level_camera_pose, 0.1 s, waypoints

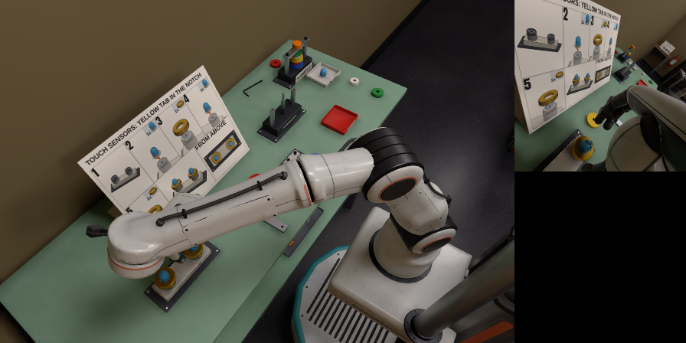R -175 777 378, 0 100 1, 33 0 94, 76, tips 21 18 177, 34 115 178, 9 115 178, -14 57 94, -31 55 85. Camera 1749, -2 81 59, 100 2 0
R456694344500600501533500594076t500500500i500500500m500500500r500500500l500500500

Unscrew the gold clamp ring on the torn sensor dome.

R456696345500600500540500592075i500501500m500501500r501500500l501501500
